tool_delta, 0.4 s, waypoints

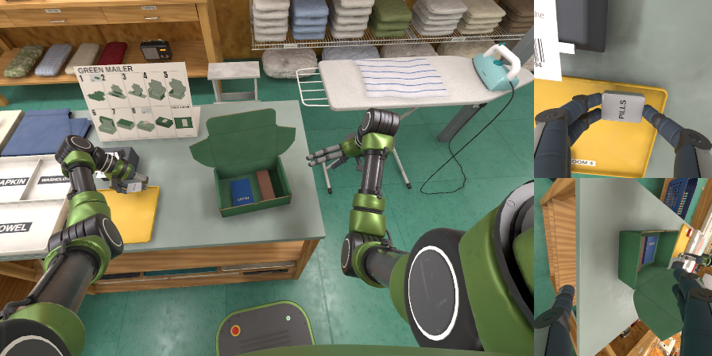R 194 696 494, -69 73 -1, -69 -66 -31, 126, tips 0 -76 146, 12 74 147, -12 74 147. L -484 797 457, -1 100 2, 99 1 10, 49, tips 0 32 145, 12 -34 146, -12 -34 146. Base. Camera 849, 0 85 53, 100 0 0

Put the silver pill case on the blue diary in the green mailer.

R501500499t500500500i500500500m500500500 L486569421504517497485t500478494i500520495m500521495 B500500500
